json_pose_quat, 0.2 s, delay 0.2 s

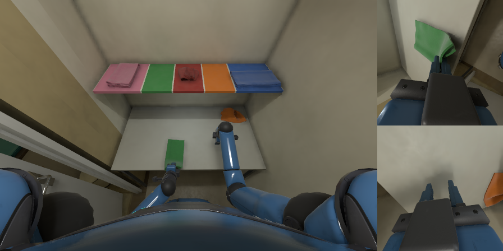R 537 -200 914, 21 -1 -98, 97 -9 21, 40. L 366 98 888, 70 0 -72, -72 0 -70, 7. Base. Head 0 54. Camera 103 0 1696, 58 0 -81, 0 -100 0
{"right": {"position": [0.537, -0.200, 0.914], "rotation": [0.074, 0.734, 0.671, 0.077], "gripper": 0.040}, "left": {"position": [0.366, 0.098, 0.888], "rotation": [0.264, -0.656, 0.655, -0.266], "gripper": 0.007}, "base": [0.000, 0.000, 0.000], "head": [0.001, 0.948]}

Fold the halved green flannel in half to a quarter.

{"left": {"position": [0.398, 0.096, 0.914], "rotation": [0.187, -0.682, 0.682, -0.185], "gripper": 0.006}}
